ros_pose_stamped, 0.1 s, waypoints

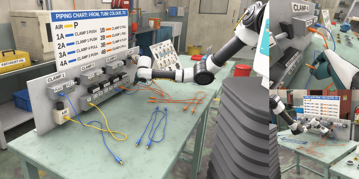R 482 -590 62, 42 -21 -88, -45 -89 -1, 1, tips 15 36 124, 16 58 125, 6 45 63, -11 43 56, -22 42 51. Base. Camera 486 638 528, 0 -92 -38, -100 0 1
pose: {position: {x: 0.4822, y: -0.5897, z: 0.0623}, orientation: {x: 0.944, y: -0.225, z: 0.234, w: 0.053}}
gripper: {position: 0.0006}
thumb: {thumb_x: 0.0152, thumb_y: 0.0359, thumb_z: 0.1243}
index: {index_x: 0.0159, index_y: 0.0580, index_z: 0.1255}
middle: {middle_x: 0.0061, middle_y: 0.0450, middle_z: 0.0631}
ring: {ring_x: -0.0105, ring_y: 0.0426, ring_z: 0.0559}
little: {little_x: -0.0220, little_y: 0.0421, little_z: 0.0509}
base: {forward: 0.0000, left: 0.0000, turn_left: 0.000}

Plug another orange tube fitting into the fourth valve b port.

pose: {position: {x: 0.4841, y: -0.5919, z: 0.0620}, orientation: {x: 0.943, y: -0.229, z: 0.236, w: 0.056}}
gripper: {position: 0.0000}
thumb: {thumb_x: 0.0171, thumb_y: 0.0469, thumb_z: 0.1211}
index: {index_x: 0.0177, index_y: 0.0468, index_z: 0.1217}
middle: {middle_x: 0.0060, middle_y: 0.0450, middle_z: 0.0630}
ring: {ring_x: -0.0103, ring_y: 0.0424, ring_z: 0.0560}
little: {little_x: -0.0216, little_y: 0.0421, little_z: 0.0510}
base: {forward: -0.0001, left: -0.0001, turn_left: 0.000}
